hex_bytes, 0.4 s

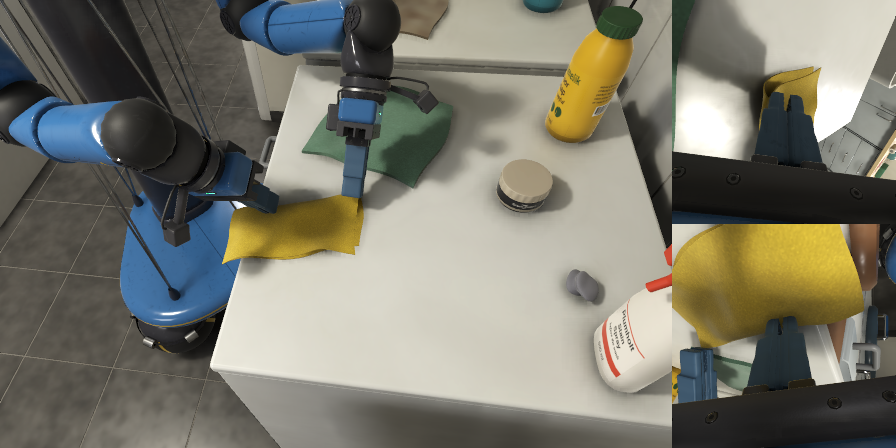R -127 533 416, 46 86 23, -87 37 32, 2. L 0 517 425, -14 74 -66, -16 -67 -72, 4. Camera 554, -4 82 57, 100 5 0

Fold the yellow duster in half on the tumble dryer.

800800800800800800EEB80E751819800800800ECE
